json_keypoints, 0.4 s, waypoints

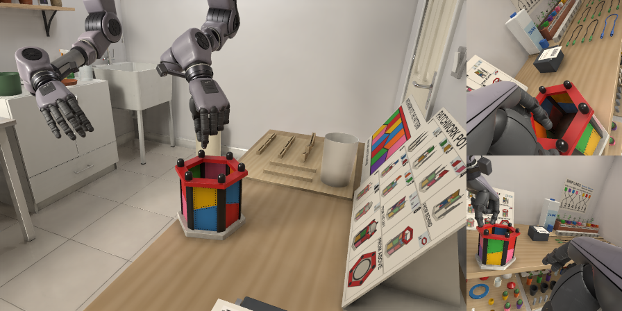R 349 12 182, -16 43 -89, 63 73 24, 96, tips 15 -12 123, 26 105 124, 5 106 125, -16 106 122, -40 102 103. L 284 313 181, 0 -1 -100, -64 -77 1, 14, tips 15 -26 125, 22 -67 126, 5 -43 74, -11 -40 66, -27 -38 59. Base. Camera 877 634 426, -85 -35 -39, -39 92 2
{"right": {"points": [369.2, -39.9, 288.8, 312.6, -30.4, 168.5, 386.2, 54.7, 196.5], "thumb": [15.1, -12.0, 123.1], "index": [25.9, 105.5, 124.4], "middle": [5.0, 106.2, 125.3], "ring": [-16.1, 106.2, 121.7], "little": [-39.7, 102.0, 103.2]}, "left": {"points": [284.0, 314.1, 300.5, 273.1, 299.4, 180.7, 295.1, 325.8, 180.4], "thumb": [14.9, -25.8, 124.5], "index": [22.3, -67.0, 125.6], "middle": [5.0, -43.2, 74.3], "ring": [-11.3, -40.1, 66.0], "little": [-27.1, -37.7, 59.1]}, "base": [0.0, 0.0, 0.000]}

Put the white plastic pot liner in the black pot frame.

{"right": {"thumb": [15.0, -11.9, 123.1], "index": [25.9, 105.4, 124.4], "ring": [-16.1, 106.2, 121.8]}, "left": {"points": [294.1, 321.0, 316.4, 273.9, 302.1, 196.6, 314.1, 336.8, 196.1], "thumb": [14.9, -12.0, 124.6], "index": [23.5, -81.0, 125.6], "middle": [5.0, -43.2, 74.4], "ring": [-11.5, -40.0, 65.2], "little": [-27.3, -37.5, 58.6]}, "base": [-0.1, 0.0, 0.000]}
